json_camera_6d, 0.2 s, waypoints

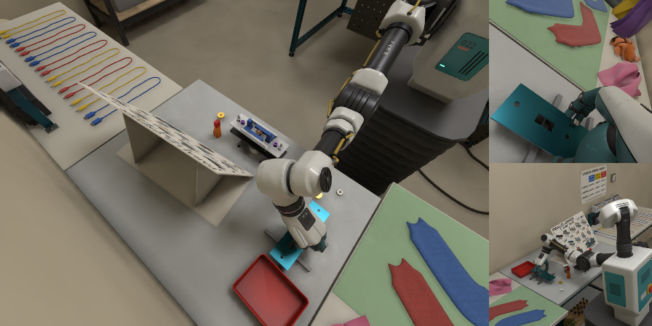R 149 180 581, -2 50 86, 73 59 -33, 52, tips 15 13 124, 23 81 125, 6 81 125, -10 43 56, -22 42 51. Base. Camera 630, 2 -50 -87
{"arm": {"position": [0.149, 0.180, 0.581], "rotation": [0.679, -0.627, 0.382, 0.734, 0.594, -0.329], "gripper": 0.052, "thumb": [0.015, 0.013, 0.124], "index": [0.023, 0.081, 0.125], "middle": [0.006, 0.081, 0.125], "ring": [-0.010, 0.043, 0.056], "little": [-0.022, 0.042, 0.051]}, "base": [0.000, 0.000, 0.000]}

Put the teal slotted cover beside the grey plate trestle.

{"arm": {"position": [0.149, 0.181, 0.594], "rotation": [0.672, -0.636, 0.381, 0.741, 0.590, -0.321], "gripper": 0.037, "thumb": [0.016, 0.039, 0.119], "index": [0.023, 0.067, 0.124], "middle": [0.006, 0.069, 0.123], "ring": [-0.010, 0.043, 0.056], "little": [-0.022, 0.042, 0.051]}, "base": [0.000, 0.000, 0.000]}
